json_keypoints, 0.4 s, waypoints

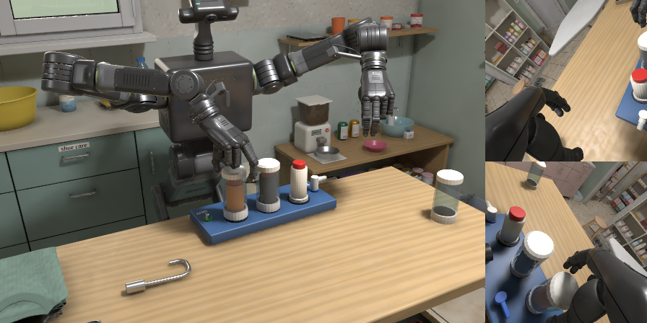R 516 -112 151, 0 0 -100, 83 56 0, 80, tips 15 -1 124, 24 95 126, 6 95 126, -10 40 66, -22 39 59. L 549 239 213, 0 0 -100, -87 50 0, 60, tips 15 -10 124, 23 -84 126, 6 -84 125, -10 -40 66, -21 -39 60. Camera 1400 -473 576, -85 37 -39, 41 91 -3
{"right": {"points": [516.7, -111.8, 271.1, 474.8, -140.1, 151.3, 557.8, -84.0, 150.9], "thumb": [15.0, -0.7, 124.4], "index": [23.8, 94.6, 125.6], "middle": [6.0, 94.5, 125.9], "ring": [-9.9, 40.0, 65.7], "little": [-21.6, 39.4, 59.2]}, "left": {"points": [549.5, 238.9, 333.1, 514.8, 258.6, 213.1, 583.8, 218.8, 213.1], "thumb": [15.0, -9.5, 124.5], "index": [23.4, -84.0, 125.6], "middle": [6.2, -84.2, 125.4], "ring": [-10.0, -40.0, 66.3], "little": [-21.1, -39.3, 60.0]}}

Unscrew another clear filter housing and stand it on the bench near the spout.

{"right": {"points": [517.1, -112.2, 271.1, 466.4, -108.0, 151.4, 566.3, -116.1, 150.8], "thumb": [14.6, -0.9, 124.4], "index": [23.8, 94.2, 125.5], "middle": [6.0, 95.0, 125.8], "ring": [-9.9, 40.2, 65.5], "little": [-21.2, 39.2, 59.3]}, "left": {"points": [549.2, 239.1, 332.8, 515.2, 258.3, 212.7, 584.1, 219.4, 213.0], "thumb": [14.9, -8.5, 124.3], "index": [23.4, -84.7, 125.6], "middle": [6.2, -84.4, 125.4], "ring": [-10.3, -40.0, 65.9], "little": [-20.9, -39.4, 60.1]}}
